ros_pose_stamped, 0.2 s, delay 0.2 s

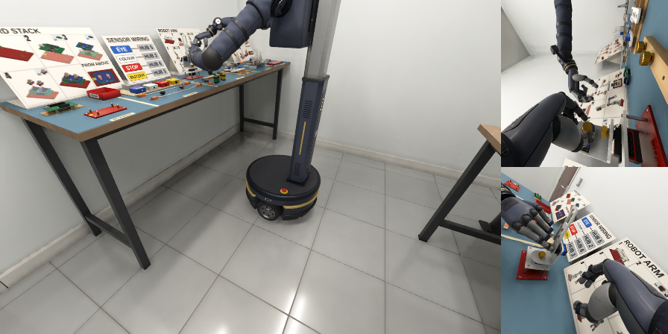R 706 -53 984, 15 21 -97, 55 79 26, 33, tips 15 23 124, 24 71 125, 7 71 125, -10 40 66, -21 39 59. L 650 90 959, 90 -25 -37, 0 82 -57, 11, tips 14 -29 125, 15 -65 125, 6 -43 74, -10 -40 66, -21 -39 60. Base. Camera -370 1202 1127, 39 -73 -55, -88 -48 2
right_pose: {position: {x: 0.7060, y: -0.0531, z: 0.9839}, orientation: {x: 0.299, y: 0.945, z: 0.124, w: 0.041}}
right_gripper: {position: 0.0327}
right_thumb: {thumb_x: 0.0149, thumb_y: 0.0231, thumb_z: 0.1243}
right_index: {index_x: 0.0236, index_y: 0.0706, index_z: 0.1254}
right_middle: {middle_x: 0.0066, middle_y: 0.0710, middle_z: 0.1253}
right_ring: {ring_x: -0.0096, ring_y: 0.0400, ring_z: 0.0664}
right_little: {little_x: -0.0215, little_y: 0.0392, little_z: 0.0592}
left_pose: {position: {x: 0.6497, y: 0.0900, z: 0.9589}, orientation: {x: -0.159, y: 0.811, z: -0.252, w: 0.504}}
left_gripper: {position: 0.0107}
left_thumb: {thumb_x: 0.0143, thumb_y: -0.0286, thumb_z: 0.1247}
left_index: {index_x: 0.0149, index_y: -0.0652, index_z: 0.1253}
left_middle: {middle_x: 0.0062, middle_y: -0.0433, middle_z: 0.0739}
left_ring: {ring_x: -0.0096, ring_y: -0.0403, ring_z: 0.0658}
left_little: {little_x: -0.0212, little_y: -0.0392, little_z: 0.0597}
base: {forward: 0.0000, left: 0.0000, turn_left: 0.000}

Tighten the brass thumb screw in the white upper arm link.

right_pose: {position: {x: 0.7064, y: -0.0515, z: 0.9836}, orientation: {x: 0.299, y: 0.945, z: 0.124, w: 0.042}}
right_thumb: {thumb_x: 0.0150, thumb_y: 0.0233, thumb_z: 0.1244}
right_index: {index_x: 0.0236, index_y: 0.0704, index_z: 0.1254}
right_middle: {middle_x: 0.0065, middle_y: 0.0707, middle_z: 0.1252}
right_ring: {ring_x: -0.0096, ring_y: 0.0400, ring_z: 0.0665}
right_little: {little_x: -0.0213, little_y: 0.0393, little_z: 0.0590}
left_pose: {position: {x: 0.6502, y: 0.0914, z: 0.9587}, orientation: {x: -0.147, y: 0.812, z: -0.234, w: 0.514}}
left_gripper: {position: 0.0000}
left_thumb: {thumb_x: 0.0161, thumb_y: -0.0471, thumb_z: 0.1195}
left_index: {index_x: 0.0172, index_y: -0.0482, index_z: 0.1202}
left_middle: {middle_x: 0.0062, middle_y: -0.0434, middle_z: 0.0710}
left_ring: {ring_x: -0.0096, ring_y: -0.0401, ring_z: 0.0630}
left_little: {little_x: -0.0212, little_y: -0.0392, little_z: 0.0567}
base: {forward: -0.0001, left: 0.0000, turn_left: 0.000}
